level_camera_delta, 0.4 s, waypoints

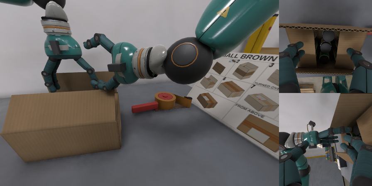R -127 51 280, -87 11 48, 10 99 -5, 84, tips 0 -52 146, 12 53 146, -12 47 148. L -218 121 307, 0 100 -1, 99 0 15, 109, tips 0 64 146, 12 -62 147, -12 -62 147. Base. Head 0 26. Camera 1074, 0 44 90, 100 0 0

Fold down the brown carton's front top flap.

R500512498498500500509t500500500i500498500m500521495 L470410520507490489481t500490500i500511500m500510500 B500500500 E502499
